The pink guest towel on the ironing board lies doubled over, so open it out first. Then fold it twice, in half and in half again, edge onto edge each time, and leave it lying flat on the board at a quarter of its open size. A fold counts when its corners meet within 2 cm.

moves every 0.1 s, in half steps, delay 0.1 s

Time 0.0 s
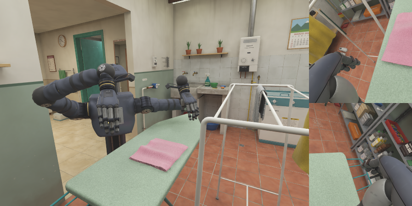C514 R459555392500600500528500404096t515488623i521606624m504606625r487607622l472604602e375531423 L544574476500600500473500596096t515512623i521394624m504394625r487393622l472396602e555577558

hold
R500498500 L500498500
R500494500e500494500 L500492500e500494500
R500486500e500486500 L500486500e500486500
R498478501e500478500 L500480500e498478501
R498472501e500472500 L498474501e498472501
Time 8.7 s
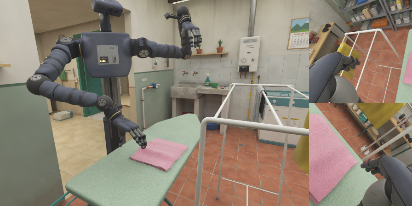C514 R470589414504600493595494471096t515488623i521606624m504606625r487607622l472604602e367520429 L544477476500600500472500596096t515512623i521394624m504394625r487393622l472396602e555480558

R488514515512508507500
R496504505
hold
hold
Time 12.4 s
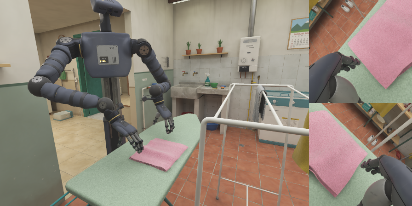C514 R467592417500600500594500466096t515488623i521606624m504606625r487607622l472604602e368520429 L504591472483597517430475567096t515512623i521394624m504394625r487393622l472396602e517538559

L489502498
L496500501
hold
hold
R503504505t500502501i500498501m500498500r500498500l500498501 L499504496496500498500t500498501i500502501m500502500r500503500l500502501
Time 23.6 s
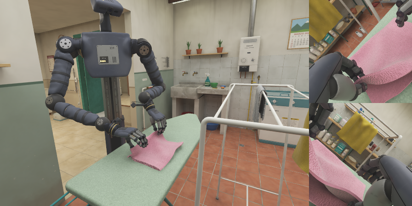C514 R478597427553583482578444473056t515511624i521582625m504583626r487583621l473585609e360546462 L499594463505600495430507571003t515456624i521437625m504438626r487442621l472441610e507543560

hold
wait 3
R500502500501500502500t500506500i500495500m500495500r500495500l500496500
R498504501502500506500
R497504499503500508500i500495500m500495500r500495500l500496500
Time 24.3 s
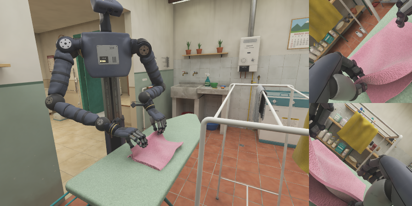C514 R478597427552584482579446473049t515515625i521579625m504579626r487579621l473582609e360546460 L499594463505600495430507571003t515456624i521437625m504438626r487442621l472441610e507543560

R497502499503500508500t500504500i500495500m500495500r500495500l500496500
R498504501503500508500t500504500i500495500m500494500r500495500l500496500
R498504501502500506500t500504500i500495500m500494500r500495500l500496500
R497504502502500506500t500504500i500495500m500494500r500495500l500496500
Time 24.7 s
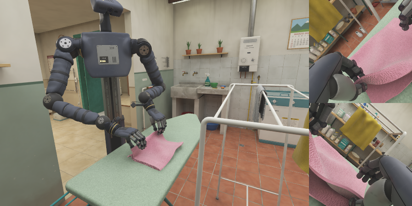C514 R477598427547587484582450472039t515520625i521573625m504573626r487574622l473577609e360544457 L499594463505600495430507571003t515456624i521437625m504438626r487442621l472441610e507543560

R497502502503500508500t500504500i500495500m500494500r500495500l500496500
R498502501503500508500t500504500i500495500m500494500r500495500l500496500
R497502499503500508500t500505500i500495500m500494500r500495500l500496500
R497504499503500508500t500505500i500495500m500494500r500495500l500495500
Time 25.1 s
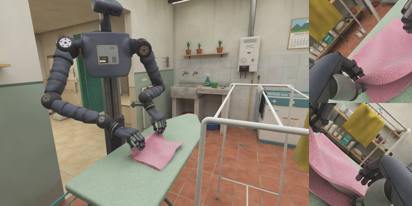C514 R476599427542589486585455471028t515524625i521567625m504566626r487568622l472572609e361542453 L499594463505600495430507571003t515456624i521437625m504438626r487442621l472441610e507543560

R497504502502500506500t500505500i500495500m500494500r500495500l500495500
R497502502502500506500t500505500i500495500m500494500r500495500l500495500
R497502502503500508500t500505500i500495500m500494500r500495500l500495500e503486476
R497502499503500508500t500505500i500495500m500494500r500495500l500495500
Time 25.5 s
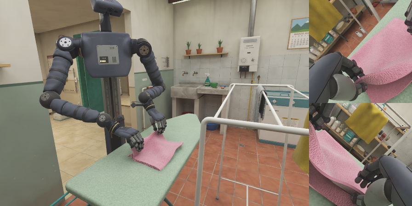C514 R476600428538592487587460470015t515530625i521561626m504558626r487561622l472566609e361540450 L499594463505600495430507571003t515456624i521437625m504438626r487442621l472441610e507543560

R497502499503500508500t500505500i500495500m500494500r500495500l500494500
R497502502502500506500t500506500i500494500m500494500r500495500l500494500
R497502502502500506500t500506500i500494500m500494500r500495500l500494500
R497502502503500508500t500506500i500494500m500494500r500495500l500494500
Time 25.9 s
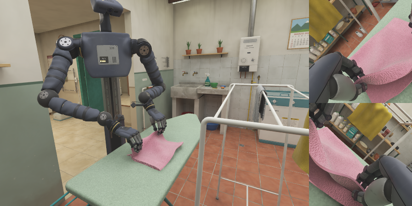C514 R475601428533594489589465469003t515535625i521555626m504552626r487555622l472559609e362538447 L499594463505600495430507571003t515456624i521437625m504438626r487442621l472441610e507543560

R497502499503500508500t500507499i500494499m500495499r500495500l500494500
R497502499503500508500t500509499i500493498r500495500l500494500
R497502499502500506500t500510498i500495499m500496498r500494500l501494500
R498500501502500506500t501514496i499493498m501494497r500496500
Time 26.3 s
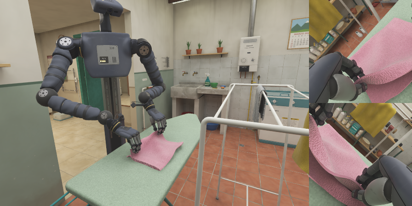C514 R474601428528596490590470469001t515535626i522553626m503550627r487549622l472552610e363536444 L499594463505600495430507571003t515456624i521437625m504438626r487442621l472441610e507543560

R501500502502500506500t500516495i499492497
Rm501494497
R500500500501500502500
hold
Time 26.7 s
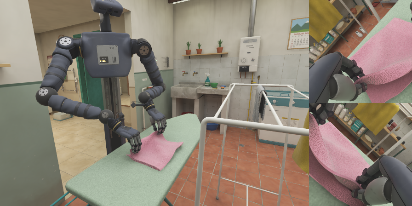C514 R474601428525596491591473469001t516535626i522552626m504550627r487547622l473549610e364534442 L499594463505600495430507571003t515456624i521437625m504438626r487442621l472441610e507543560

L500500500
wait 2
R500496500
R500492500
R500484500
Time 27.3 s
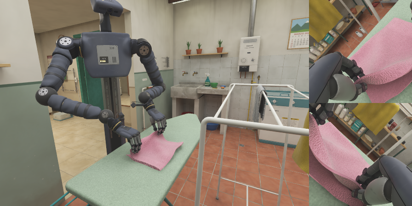C514 R474601428525596491591473468001t516535626i522552626m504550627r487547622l473549610e364534442 L499594463505600495430507571003t515456624i521437625m504438626r487442621l472441610e507543560

R500480500
R500486500
hold
hold
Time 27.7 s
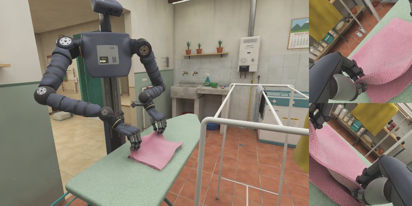C514 R474598428525596491591473468001t516536626i522552626m504550627r487547622l473549610e363533441 L499594463505600495430507571003t515456624i521437625m504438626r487442621l472441610e507543560

hold
hold
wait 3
R503492498501498502500 L503494498502500503500
R507482496502498503500 L508484494507500507500
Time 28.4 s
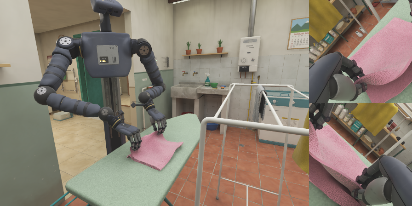C514 R474598428525596491591474469001t516536626i522552626m504550627r487547622l473549610e363532440 L499594463505600495430507571003t515456624i521437625m504438626r487442621l472441610e507543560

R514466488503498508500 L515470487515500514500
R519456482502498511500 L522462483521502520500e537502455
R524444479503498512500 L524454479525502522500e541502443
R525442480503498512500 L526450478527502525500
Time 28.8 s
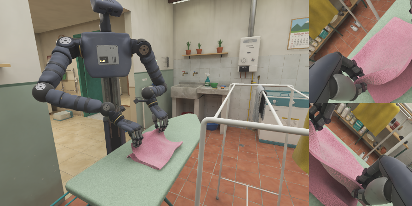C514 R477590426520598493593479470001t516535626i522552626m504550627r487547622l473549610e368524432 L502588461494600507431491572003t515456624i521437625m504438626r487442621l472441610e513543551

R527438479505498511500e537438455 L526448478527502525500
R524438479505498511500 L524446479524504525500
R528432477 L526440478521502520500
R531428474500498500500t500516495 L529434475515500514500
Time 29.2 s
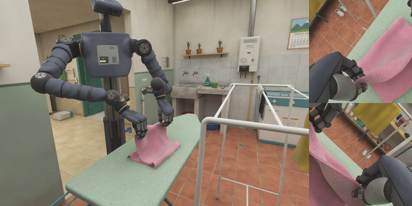C514 R482577421512599497595488470001t516535626i522552626m504550627r487547622l473549610e376512424 L507576457477594525436466569003t515456624i521437625m504438626r487442621l472441610e520543537

R534422472496498491500 L533424473e533484439
R535418469496498483500 L536418471e557464445
R536414468495498479500 L538412470499498498500e577442450
R537412465493498478500 L538412470498498497500e583428456
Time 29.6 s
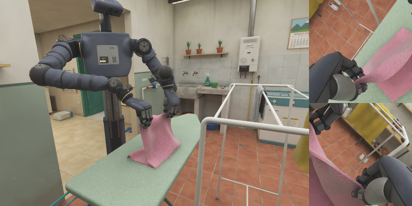C514 R490560415520598495594480472001t516536626i522552626m504550627r487547622l473549610e378505421 L514560451473592529437460567003t515456624i521437625m504438625r487442621l472441610e531536525

R540412466493498478500 L538412470495498496500e580420461
R540414466494498480500 L538412470495498496500e573416465
R539414464495498479500 L539412469494498494500e566412470
R540416463494498480500 L539414469489498491500e556412476
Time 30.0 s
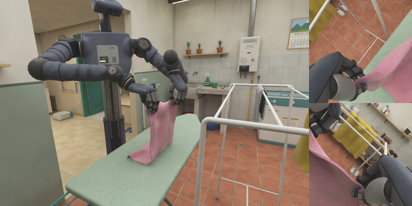C514 R499541407534593491590465475000t516536626i522553626m504549627r487547622l473549610e381499418 L523541445476594526435465567003t515456624i521437625m504438626r487442621l472441610e546518517

R544420461495498482500 L541418468485498486500e549412486
R548422460496498483500 L543420466480498482500e540418495
R550424456497498485500 L545422467475496478500e524442496
R550426456495498486500 L545424467474498476500m500503499e513464494
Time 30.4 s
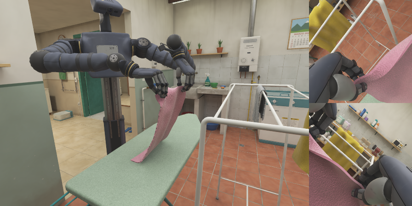C514 R509524399546588489585452477000t516536626i522553626m504549627r487547622l473549610e388490417 L532524437487598514431481569003t515455624i521437625m504438626r487442621l472441610e555502514

R549428458495498486500 L543428466477498477500
R542436462497498488500 L538434470478498478500
R531452472498500489500 L528452477483498482500t501493498
R519470482498500494500 L517470486489498488500
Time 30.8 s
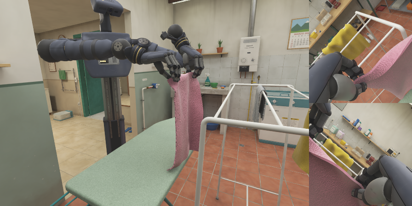C514 R519510390554583487581444480000t516536626i522553626m504549627r487547622l473549610e396481418 L541509430503600497428504570003t515455623i521436625m504438626r487442621l472441610e556498512

R509486492 L507484493
hold
hold
hold
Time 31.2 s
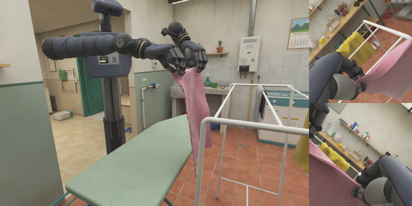C514 R521507388555582487580443480000t516536626i522553626m504549627r487547622l473549610e398481419 L543506428506600494428508569003t515455624i521436625m504437626r487442621l472441610e556497512

hold
hold
hold
hold
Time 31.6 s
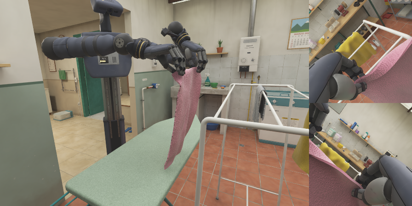C514 R521507388555582487580443480000t516536626i522553626m504549627r487547622l473549610e398481419 L543507428506600494428508569003t515455624i521436625m504437626r487442621l472441610e556497512

hold
R497510502 L497510502
R495524503501500502500e499500498 L495524503501500502500
R492544506502500506500e496510501 L492546506503500505500
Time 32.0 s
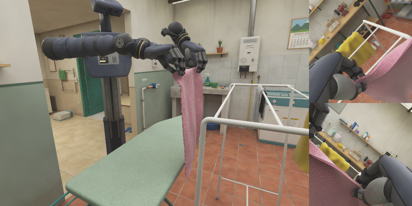C514 R521509389555582487580443480000t516536626i522553626m504549627r487547622l473549610e397481418 L543508428506600494428508569003t515455624i521436625m504437626r487442621l472441610e556498513

R487560506501500509500e494520502 L487562506504500507500
R481574511502500511500e493528500 L482574510507500507500
R476576511502500511500e486528500 L477578513508500509500
R468576517503500512500e482526498 L468576517509500510500
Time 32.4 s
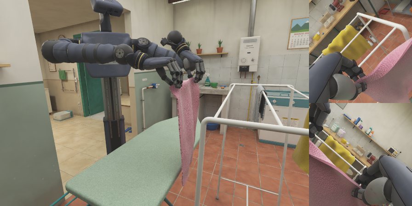C514 R518522390550586488583449480000t516536626i522553626m504549627r487547622l473549610e396487419 L540522430501600499428502569003t515455624i521436625m504437626r487442621l472441610e555503517

R461570524505500514500 L459572521509500510500
R453568527504500517500 L452568525512500511500
R450566529505500518500 L449566527513500513500
R447566529505500518500 L449566527512500514500
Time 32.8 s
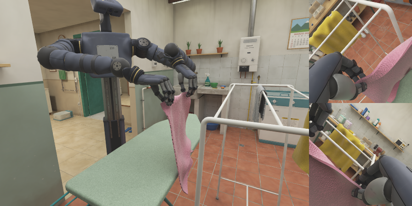C514 R509537395540591490588459478000t516536626i522553626m504549626r487547622l473549610e389492418 L531537435493600507428490569003t515455624i521436625m504438626r487442621l472441610e553508518

R448564530505500518500 L447568526512500514500
R448566530505500518500 L449568527513500513500
R450566529504498517500 L449566527513500513500
R448566530504498517500 L447566529512500511500
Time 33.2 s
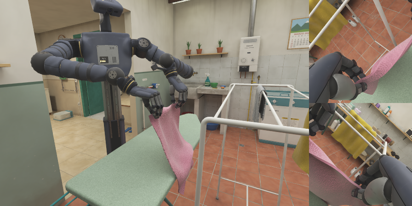C514 R497552402528596494593471477000t516536626i522553626m504549626r487547622l473549610e382497418 L519552441483597516430477567003t515455624i521436625m504438626r487442621l472441610e549515520

R447564529504500517500e474514501 L447564529511500512500e485524506
R445560530504500517500 L445562530508500509500
R445556533503500515500 L444558531506500506500
R441554535502500511500 L440554533502500503500
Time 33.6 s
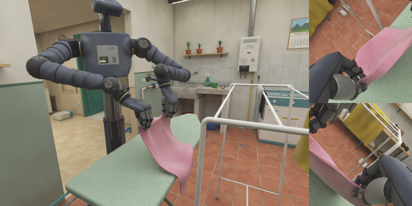C514 R486565408517598496596483477000t516536626i522553626m504549626r487547622l473549610e376501419 L508565448476594523432467565003t515456624i521437625m504438626r487442621l472441610e545521521

R439550534503500508500 L439550534
R438550533503500508500 L436550534
R439550534503500508500 L436550534
R440550533503500508500 L439550534
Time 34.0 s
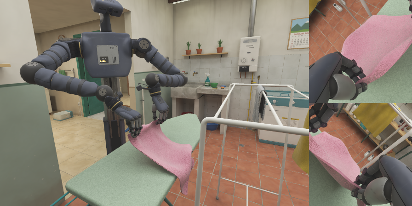C514 R472576415511599498597489476000t516536626i522553626m504549626r487547622l473549610e366507422 L494576455475594523432466565003t515456624i521437625m504438626r487442621l472441610e539529523

R440550533501500509500 L439550534
R439550534501500509500 L439550534
R439550534503500508500 L439550534
R440548533503498508500 L439548534
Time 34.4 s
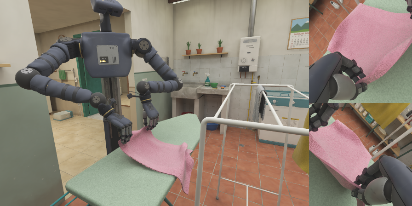C514 R459587423505600499597495476000t516536626i522553626m504548626r487547622l473549610e357513426 L481587462475594523432466565003t515456624i521436625m504438626r487442621l472441610e531536526

R442546532502498506500e463514517 L439546534499500498500
R447542529502500506500e466514518 L444542531493500493500
R453540527e469516518 L448538530487500487500
R460534522 L452534530482500481500
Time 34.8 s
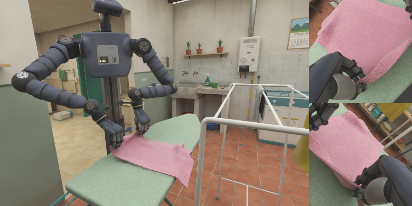C514 R447597429500600500597500476000t516536626i522553626m504548626r487547622l473549610e349516430 L469597468479596520431471566003t515456624i521436625m504438626r487442621l472441610e522542529

R463528520 L454528529479500476500e453526510
R466524518 L455524526477500477500e454522507
R466524518 L458522524479500480500
R469520518 L463520520485500486500
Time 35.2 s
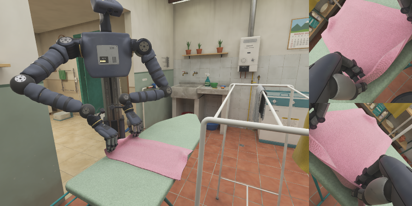C514 R439603434500600500597500476000t516536626i522553626m504549626r487547622l473549610e343519434 L460603474494600505428493569003t515455624i521436625m504438626r487442621l472441610e512547531

R471516515 L469516518493500493500
R481512511 L479512512498500497500
R488508508 L488508508
R493504504 L495504503
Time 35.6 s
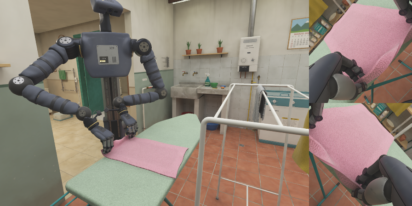C514 R435606436501600500597499476000t516536626i522553626m504548626r487547622l473549610e340520436 L454606477500600500428500569003t515455624i521436625m504438626r487442621l472441610e507550532

hold
hold
R497502502t500515496l499500500 L497498502t500494498m500502499l501499500
R492502503t499505498i499502500m500506501r499509502l497508502 L494498502t500503500i500499500m500497499r500494501l500494500
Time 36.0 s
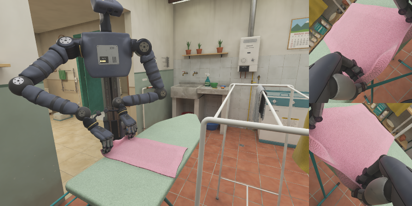C514 R434606437501600500597499477000t516535626i522553626m504548626r487547622l473549610e339520437 L454606477500600500428500569003t515455624i521435625m504438626r487442621l472441610e507550532

R489502505t499488499i500519501m499523502r498524502l496522502 L491498504t500520502i500490501m500487500r500485501l498483501
R487500506t499475499i499528500m500535502r498533501l499532500 L487500506t500531501i500483500m500482500r501481501l498479500
R487498509t499472499m500526499r500529499l501526499 L487500509t500529500m500484500r501486500l501482499
R487498509t500482499i500517499m501515498r502515498l502515498 L487498509m500490500r500489499l502489499
